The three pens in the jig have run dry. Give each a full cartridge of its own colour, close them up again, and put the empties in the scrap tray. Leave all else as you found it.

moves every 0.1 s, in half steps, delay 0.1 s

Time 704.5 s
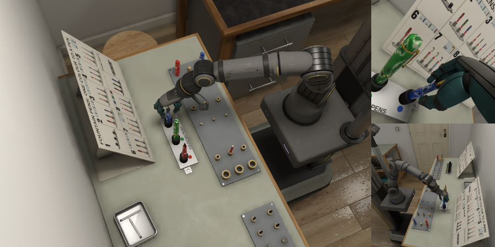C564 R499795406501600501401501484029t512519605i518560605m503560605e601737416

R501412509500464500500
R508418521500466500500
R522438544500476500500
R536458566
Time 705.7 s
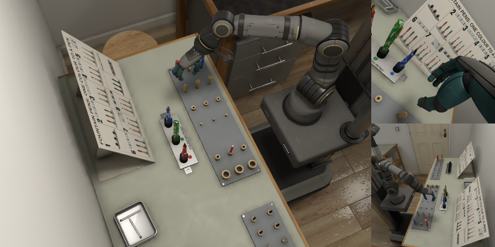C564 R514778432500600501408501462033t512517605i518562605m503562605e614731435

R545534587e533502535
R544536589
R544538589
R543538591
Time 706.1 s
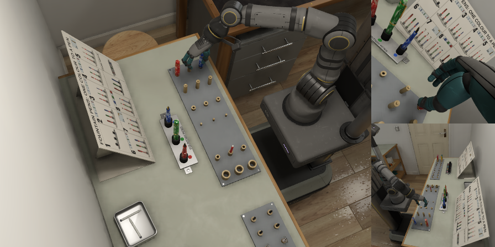C564 R522783446500600501408501462033t512517605i518562605m503562605e620731440

R536546582
R524554572
R508572557
R497582543
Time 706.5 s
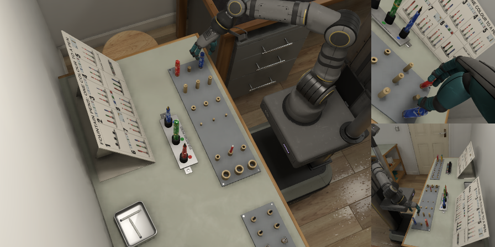C564 R528790459501600501408501462033t512517605i518562605m503562605e622732442

R494578532
R496568520
R498552514
R500540508
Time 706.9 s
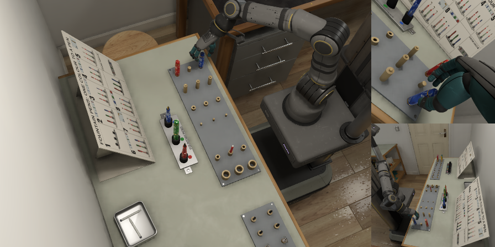C564 R528802465501600501408501461033t512517605i518562605m503562605e611732435

hold
R499512502
hold
hold
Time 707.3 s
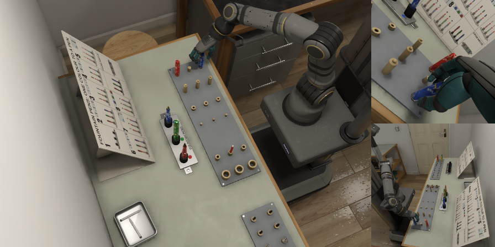C564 R528807466501600501408501462033t512517605i518562605m503562605e607733432

hold
R497500503t500502500i500498500m500497500
R496500505t501507499i500497500m500498500
Rt500502500i500498500m500498500
hold
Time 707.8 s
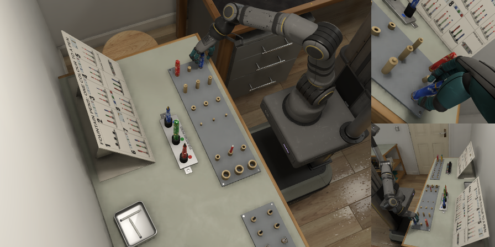C564 R528807466501600501408501462029t513519605i518561605m503560605e606733432

Rt500498500
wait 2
Rt500505500i500495500m500495500
hold
Rt500505500i500495500m500495500
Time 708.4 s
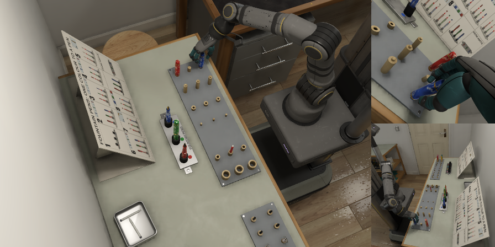C564 R527807467501600501408501462026t513520604i518559605m503559605e606733432

Rt500504500i500495500m500495500
Rt500504500i500495500m500495500
Rt500504500i500495500m500495500
Rt500499500m500499500
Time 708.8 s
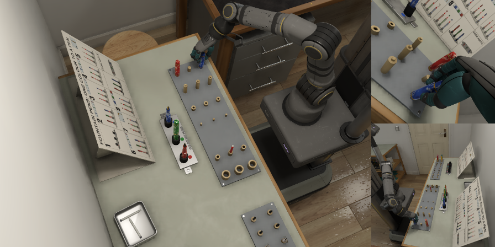C564 R527807467501600501408501462014t513525605i518552605m503552606e606733432

Rt500506498i500497499m500498499
Rt501513496i500494497m500497498
Rt502518494i499491497m500495498
Rt501511497i499494498m500496498
